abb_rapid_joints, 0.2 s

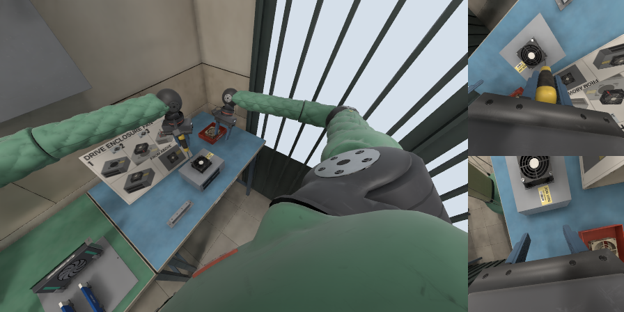R joints 38 64 -46 105 93 -82 -76, 679 -401 164, -11 41 -91, 96 28 1, 66. L joints 82 12 -91 101 82 -89 -125, 657 -182 255, -1 0 -100, 55 83 -1, 29. Torso joints 874. Base. Head -38 50. Camera 125 -54 768, 50 -39 -77, -62 -79 0
T_ROB_R: MoveAbsJ [37.9,64.1,-46.3,104.6,92.9,-82.5,-76.1], vmax, fine, tool0;
T_ROB_R: g_MoveTo 65.8;
T_ROB_L: MoveAbsJ [81.5,12.4,-90.8,101.1,81.5,-88.6,-124.7], vmax, fine, tool0;
T_ROB_L: g_MoveTo 29.2;
Set_torso [873.5];
Set_base [0.0,0.0,0.0];
Set_head [-38.1,49.9];

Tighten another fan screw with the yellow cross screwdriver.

T_ROB_L: MoveAbsJ [81.6,12.5,-90.6,101.2,81.6,-88.7,-124.7], vmax, fine, tool0;
T_ROB_L: g_MoveTo 0.0;
